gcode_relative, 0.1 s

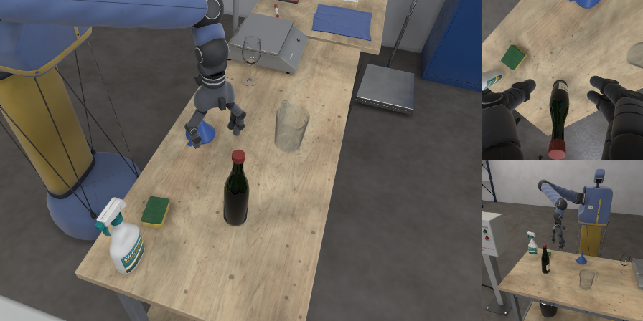R 875 -289 265, 3 -2 -100, 64 77 1, 98, tips 0 -61 177, 15 59 178, -15 59 178. Camera 1146 -981 999, -18 64 -75, 95 31 4

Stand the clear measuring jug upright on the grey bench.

G91 G1 X10.9 Y25.7 Z-1.2 A0.3 B0.9 C-2.0 S106.8
